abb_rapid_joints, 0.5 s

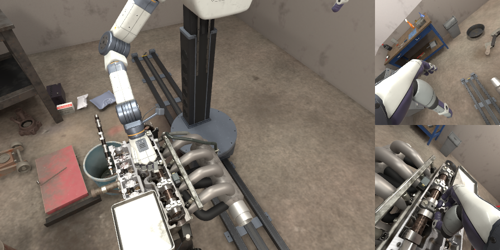R joints -15 40 8 91 47 -45 -10, 433 -478 734, -1 0 -100, 100 2 -1, 2, tips 15 34 105, 19 59 107, 7 44 64, -10 43 58, -22 42 52. L joints 88 3 -49 77 40 -110 50, 624 -13 1259, 0 0 -100, -100 0 0, 96, tips 15 12 123, 21 -106 124, 4 -106 125, -13 -107 122, -28 -104 102. Torso joints 750. Base. Camera 920 -563 1474, -61 29 -74, 44 90 -1
T_ROB_R: MoveAbsJ [-15.3,40.4,8.4,90.6,47.5,-44.8,-10.1], vmax, fine, tool0;
T_ROB_R: g_MoveTo 2.1;
T_ROB_R: Set_thumb [14.9,34.4,105.5];
T_ROB_R: Set_index [18.8,58.9,106.7];
T_ROB_R: Set_middle [6.5,44.1,63.6];
T_ROB_R: Set_ring [-10.0,42.7,57.5];
T_ROB_R: Set_little [-22.2,41.8,52.1];
T_ROB_L: MoveAbsJ [88.3,3.0,-48.7,76.9,40.2,-109.6,49.8], vmax, fine, tool0;
T_ROB_L: g_MoveTo 96.0;
T_ROB_L: Set_thumb [15.0,12.0,123.1];
T_ROB_L: Set_index [21.1,-105.6,124.2];
T_ROB_L: Set_middle [4.0,-106.2,125.3];
T_ROB_L: Set_ring [-12.6,-106.9,121.5];
T_ROB_L: Set_little [-28.2,-104.4,102.2];
Set_torso [750.4];
Set_base [0.0,0.0,0.0];

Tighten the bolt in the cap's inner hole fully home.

T_ROB_R: MoveAbsJ [-5.0,50.7,-2.5,74.8,89.0,-54.7,-68.5], vmax, fine, tool0;
T_ROB_R: g_MoveTo 1.9;
T_ROB_R: Set_thumb [14.9,35.0,105.5];
T_ROB_R: Set_index [18.9,58.5,106.8];
T_ROB_R: Set_middle [6.5,44.0,63.6];
T_ROB_R: Set_ring [-10.0,42.8,57.5];
T_ROB_R: Set_little [-21.9,41.8,52.2];
T_ROB_L: MoveAbsJ [88.3,3.1,-48.6,77.3,40.3,-109.9,49.9], vmax, fine, tool0;
Set_base [-0.1,-0.1,0.0];
